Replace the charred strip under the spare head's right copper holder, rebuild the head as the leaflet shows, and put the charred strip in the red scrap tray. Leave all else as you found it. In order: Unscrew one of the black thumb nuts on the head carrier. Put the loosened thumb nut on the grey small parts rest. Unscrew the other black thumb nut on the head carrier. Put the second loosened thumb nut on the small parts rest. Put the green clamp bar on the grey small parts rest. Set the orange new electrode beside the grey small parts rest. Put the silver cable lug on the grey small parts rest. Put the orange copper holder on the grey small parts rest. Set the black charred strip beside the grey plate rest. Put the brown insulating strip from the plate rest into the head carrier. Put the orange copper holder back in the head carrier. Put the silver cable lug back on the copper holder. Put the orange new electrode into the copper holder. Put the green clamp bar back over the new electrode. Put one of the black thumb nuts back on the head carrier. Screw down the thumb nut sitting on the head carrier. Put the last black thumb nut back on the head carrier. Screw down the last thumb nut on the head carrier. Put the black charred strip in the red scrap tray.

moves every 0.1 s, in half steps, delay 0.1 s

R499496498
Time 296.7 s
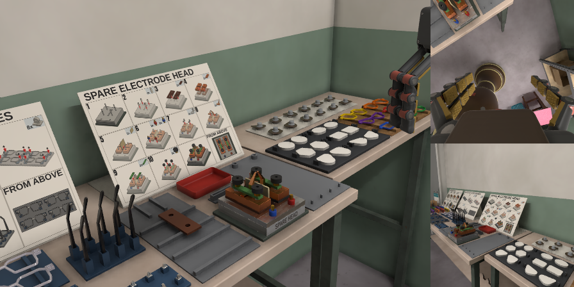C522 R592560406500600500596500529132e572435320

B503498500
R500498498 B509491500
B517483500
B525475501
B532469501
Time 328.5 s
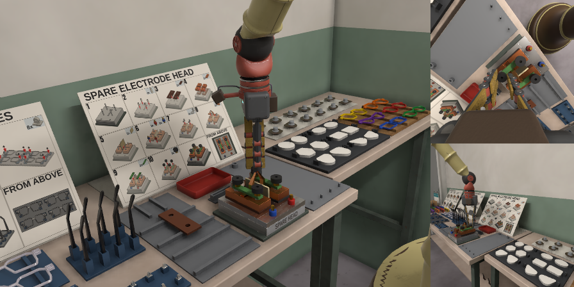C522 R523604467500600500514500401023e556462397

R502496499500390500500
R502496499498390500500
R502496499498390500500
R502496499498390500500
R502496500498392500500
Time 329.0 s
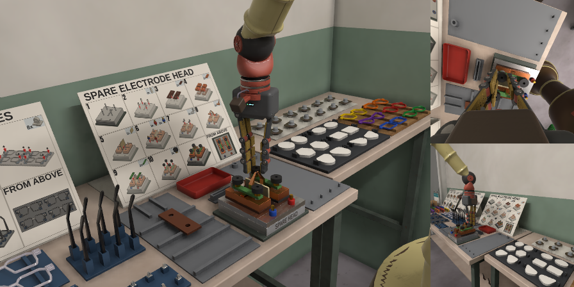C522 R524604467500600500595500470023e556462397

R502496499500392500500
R502496499500398500515
R502496499500436500509
R502496499500476500500
hold
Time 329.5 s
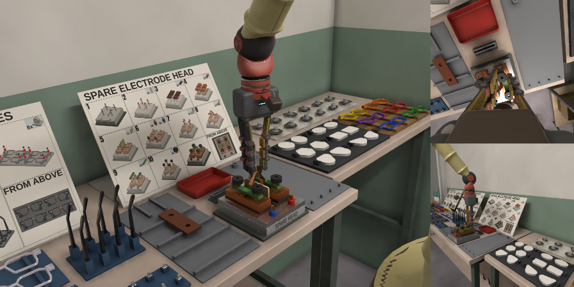C522 R524604467500600500589500546023e556462397

hold
hold
R502498499500508500500
R502496499500546500500
R502496499500584500500
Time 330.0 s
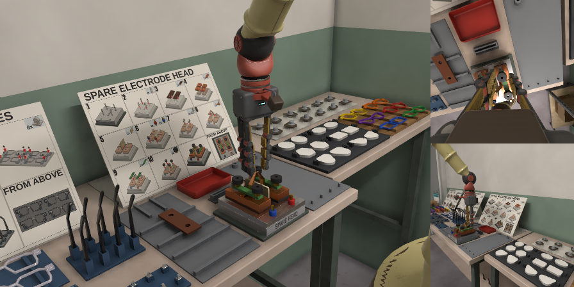C522 R524604467500600500589500545032e556463397

R502496499500602500500
R503498497500606500500
R502496499500608500500
R502496499500608500500
R502496499502608500500
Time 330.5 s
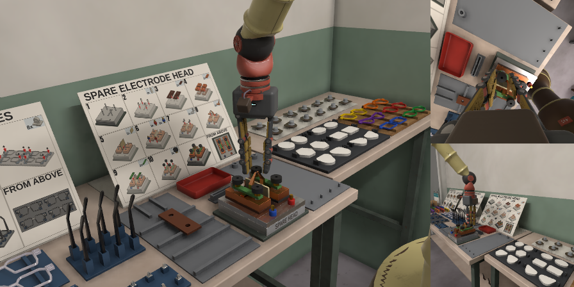C522 R524604467500600500591500458032e556463397

R503498497502606500500
R500496498500606500500
R500496498500606500500
R502496499500608500500
R502496499502608500500
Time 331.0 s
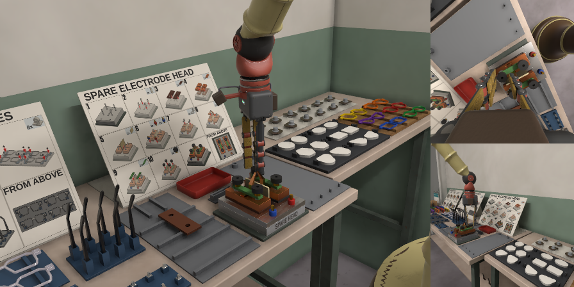C522 R523603467500600500514500401032e555463397

R502496499502606500500
R500498498500600500483
R502498499500570500500
R502496499500534500500
R502496499500512500500
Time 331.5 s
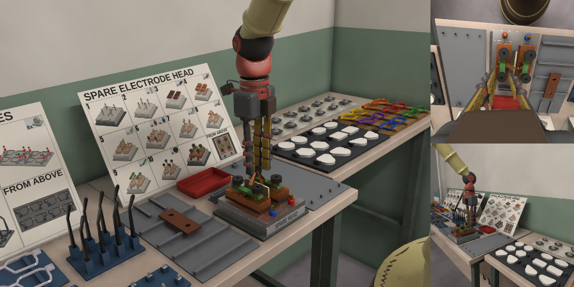C522 R523604467500600500432500427032e555463397

hold
hold
hold
hold
R502496499500454500500
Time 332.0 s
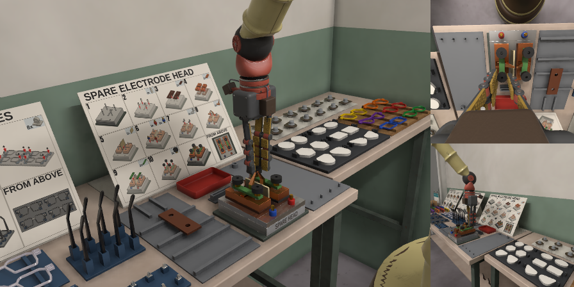C522 R523603467500600500428500431023e555463397

R502496499500408500500
R502496499500392500500
R502496499500392502500
R502496499500390502500
R502496499500390500500
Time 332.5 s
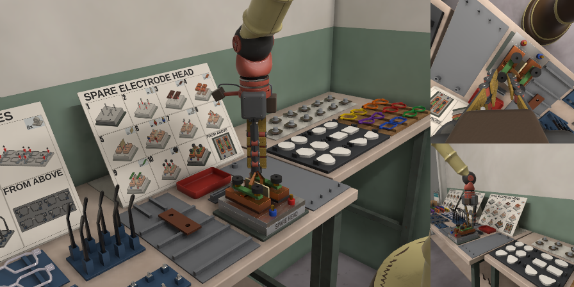C522 R523603467500600500493500400023e555463397

R502496499500390500500
R502496499500392502500
R502496499498392500500
R502496499500390500500
R502496499500390500500
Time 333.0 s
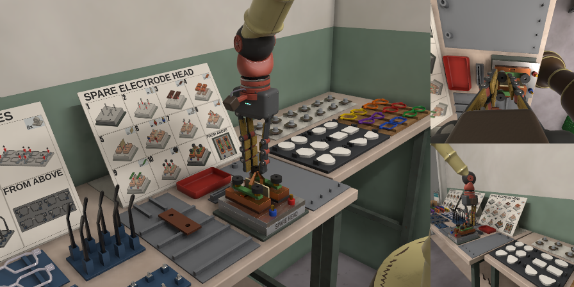C522 R524603467500600500582500442023e556462397

R502496499498390500500
R502496499498390500500
R502496499500398500515
R502496499500436500509
hold
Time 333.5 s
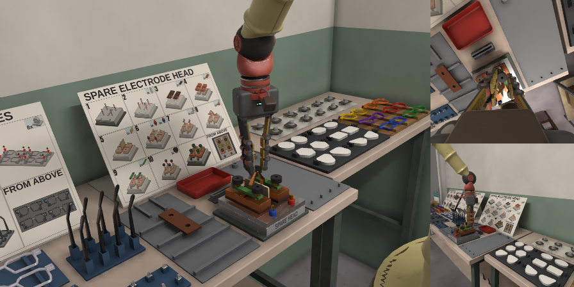C522 R524603467500600500590500544023e556462397

hold
hold
hold
R502498499500508500500
R502498499500544500500
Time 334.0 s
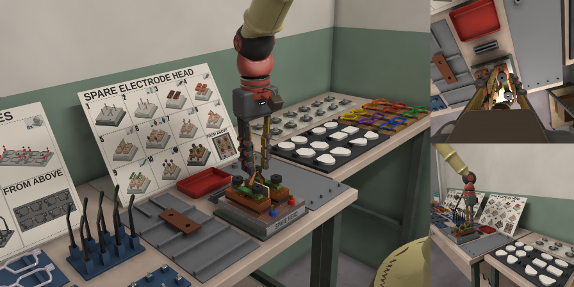C522 R524603467500600500588500547032e556462397

R502496499500584500500
R502496499500602500500
R503496497500606500500
R503496497500608500500
R502496499502608500500
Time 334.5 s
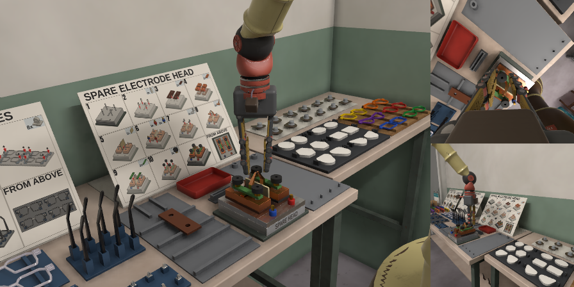C522 R524603467500600500597500477032e556463397

R502496499502606500500
R502498499500606500500
R500498498500608500500
R500496498500608500500
R502496499502606500500
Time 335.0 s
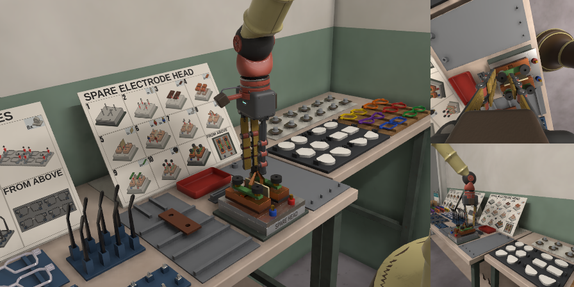C522 R523603467500600500533500406032e556463397

R502496499502606500500
R502496499500606500500
R502496499500600500483
R502498499500570500500
R502498499500534500500
